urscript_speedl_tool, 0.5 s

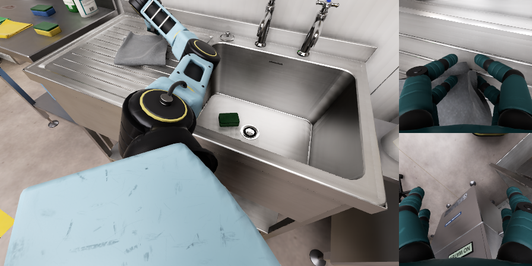R 427 268 -177, 0 100 0, -34 0 94, 112, tips 19 -66 131, 19 66 131, -19 66 131, -19 -66 131. L -161 353 825, 7 67 74, 99 7 -15, 22, tips 19 20 131, 19 -19 131, -19 -20 131, -19 20 131. Camera 1301, 0 80 59, 100 0 0

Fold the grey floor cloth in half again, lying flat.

speedl(in_tool([0.000, 0.000, 0.000, 0.00, 0.00, 0.00]), a=5) # right
rq_move(0) # right
set_thumb([0.000, 0.000, 0.000]) # right
set_index([0.000, 0.000, 0.000]) # right
set_middle([0.000, 0.000, 0.000]) # right
set_ring([0.000, 0.000, 0.000]) # right
speedl(in_tool([0.011, -0.002, -0.012, 0.00, 0.00, 0.00]), a=5) # left
rq_move(178) # left
set_thumb([0.000, 0.008, 0.000]) # left
set_index([0.000, -0.008, 0.000]) # left
set_middle([0.000, -0.004, 0.000]) # left
set_ring([0.000, 0.003, 0.001]) # left
